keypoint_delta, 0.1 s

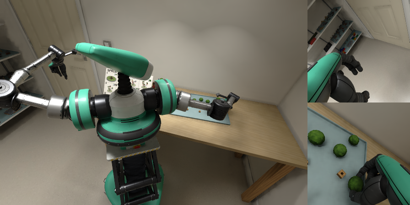R 624 805 923, 0 100 0, 45 0 89, 18, tips 15 23 124, 15 69 125, 7 44 69, -10 40 61, -21 40 55. L -599 504 879, 0 100 0, 75 0 -66, 45, tips 15 -16 124, 24 -76 125, 6 -77 125, -10 -40 66, -21 -39 59. Base. Camera 835, 2 63 77, 100 -3 0

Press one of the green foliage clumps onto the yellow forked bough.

R484476506508501512493501487t501508498i501492498m500500497r500500498l500500498 L500500500503500497496500502t500500500i500500500r500500500l500500500
